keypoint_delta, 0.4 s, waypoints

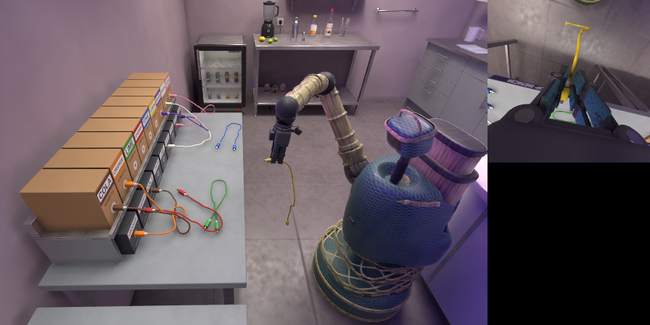R 145 659 889, -8 100 0, 1 0 -100, 15. Base. Camera 1637, 0 61 79, 100 -1 0

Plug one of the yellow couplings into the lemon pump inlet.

R500411500501499486500499515 B500500500
